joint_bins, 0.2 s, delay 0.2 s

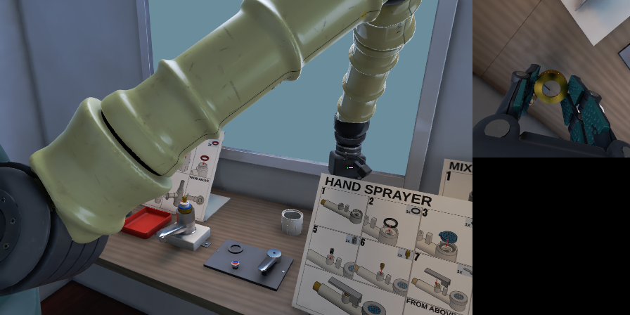R joints 151 46 -10 97 -46 -49 -14, 654 -638 126, 0 -1 -100, -21 98 -1, 44. Torso joints 628. Base. Camera -213 -502 556, 93 17 -34, 18 -98 1

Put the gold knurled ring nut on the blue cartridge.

135 126 133 140 122 127 114 80 128 128 128 128
